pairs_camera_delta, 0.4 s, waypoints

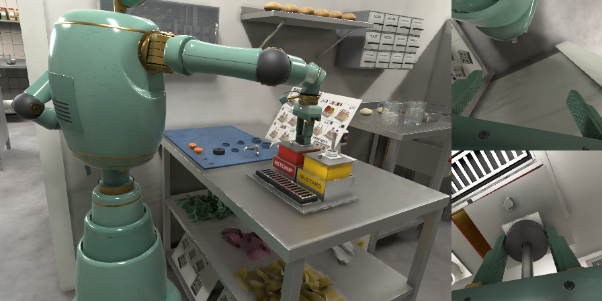R 268 -42 1055, -5 95 32, -26 -32 91, 49. L -560 105 1367, -6 94 33, -98 -11 14, 110. Base. Camera 1271, 5 -95 -32

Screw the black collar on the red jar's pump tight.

R: position x=+0 y=+1 z=-1 rotation rx=-2.5 ry=+47.8 rz=+16.0 grip=-5 | L: position x=+0 y=+0 z=+0 | base forward=+0 left=+0 turn_left=+0.0
